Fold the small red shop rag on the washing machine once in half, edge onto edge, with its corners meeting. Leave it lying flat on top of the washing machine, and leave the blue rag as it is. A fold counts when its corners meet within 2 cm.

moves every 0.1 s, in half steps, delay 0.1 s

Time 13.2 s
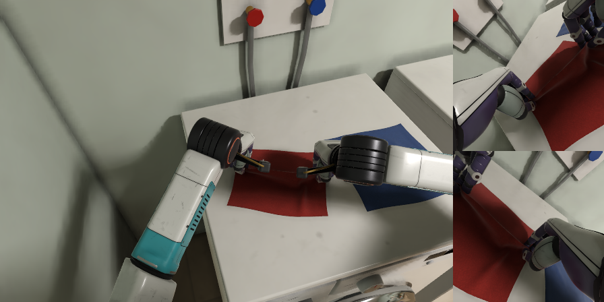C549 R547644355500600503503497600000t517545618i521559622m504557621r488555620l473557607e627609312 L503642362501600503468503405000t515461622i521448620m504450623r488452620l472450606e461618267

R506430533509500498500 L503436534509500498500
R509434544509500498500 L505440545509500498500
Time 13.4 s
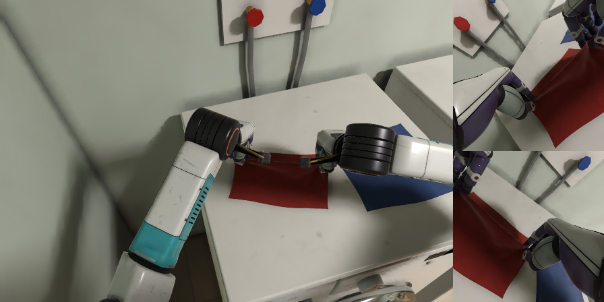C549 R547636358501600506503494600000t517545618i521559622m504557621r488555620l473557607e626606314 L503635365501600506468506406000t515461622i521448620m504450623r488452620l472450606e462615270

R511442551509500498500e499464512 L509448550509500498500
R511452553509500498500e497466512 L509458552508500500500
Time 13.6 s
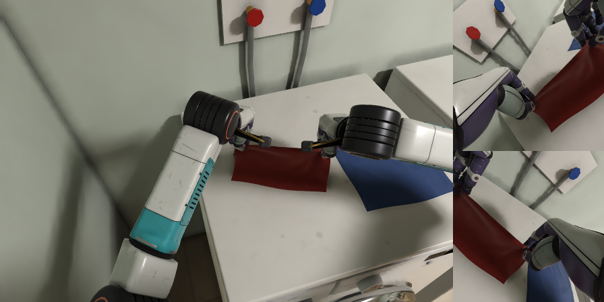C549 R548629363502600509503491600000t517545618i521559622m504557621r488555620l473557607e626602315 L504628370502600509468510406000t515461622i521448620m504450623r488452620l472450606e465612274

R509464550509500498500e498476508 L508466548508500500500
R507476535 L506478533506500500500
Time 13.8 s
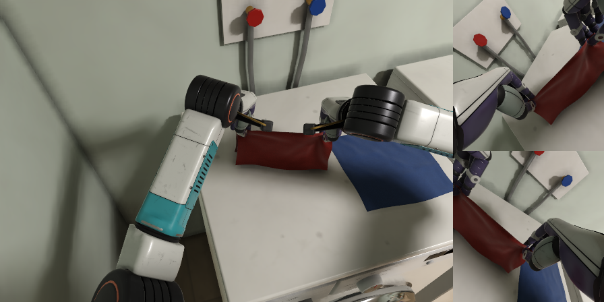C549 R549624369502599512503487599000t517545618i521559622m504557621r488555620l473557607e625599316 L505624376502599512468512406000t515461622i521448620m504450623r488452620l472450606e468609278

R505486520504500499500 L503488519504500499500
R502494507 L500494508
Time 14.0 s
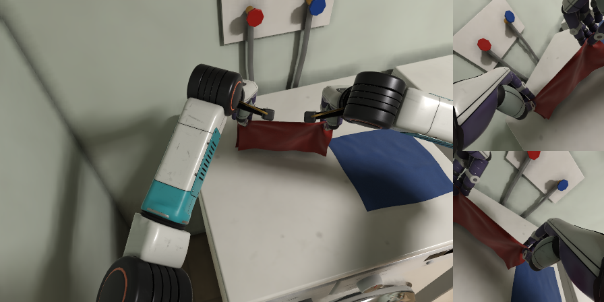C549 R550622373503599514503486599000t517545618i521559622m504557621r488555620l473557607e625598316 L506622379503599514468514406000t515461622i521448620m504450623r488452620l472450606e469607279

hold
hold
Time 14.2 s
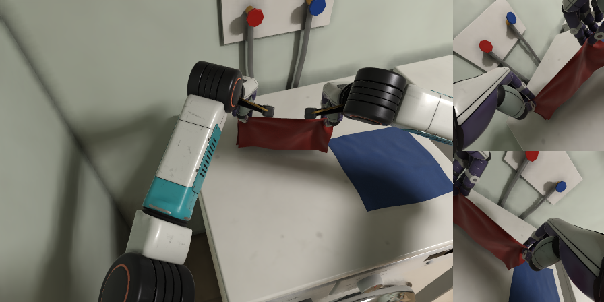C549 R550622373503599515503485599000t517545618i521559622m504557621r488555620l473557607e625598316 L506622380503599514468515407000t515461622i521448620m504450623r488452620l472450606e469607279

hold
hold
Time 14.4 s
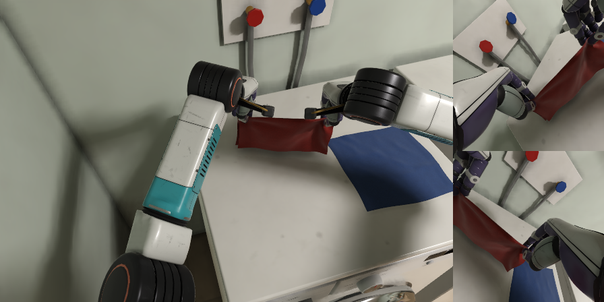C549 R550622373503599515503485599000t517545618i521559622m504557621r488555620l473557607e625598316 L506622380503599515468515407000t515461622i521448620m504450623r488452620l472450606e469607279

hold
hold
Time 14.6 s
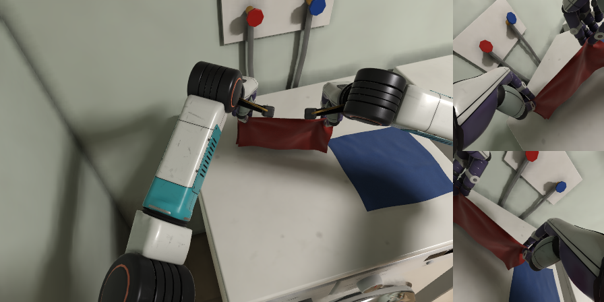C549 R550622373503599515503485599000t517545618i521559622m504557621r488555620l473557607e625598316 L506622380503599515468515407000t515461622i521448620m504450623r488452620l472450606e469607279

hold
hold
